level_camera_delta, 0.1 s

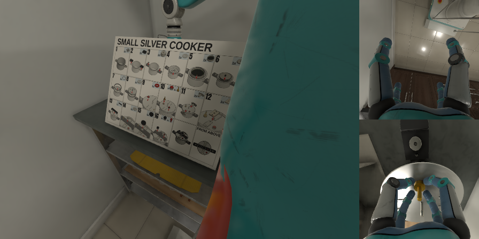R -22 161 597, 0 100 -1, 98 0 22, 29, tips 0 -21 123, 22 0 123, 0 21 123, -22 0 123. L -344 136 -231, 0 100 0, 87 0 50, 126, tips 0 73 123, 73 0 123, 0 -73 123, -73 0 123. Base. Head -60 38. Camera 292, 0 62 79, 100 0 0

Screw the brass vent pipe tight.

R500500500500490500501t500500500i500500500m500499500r500500500 L500500500 E501500
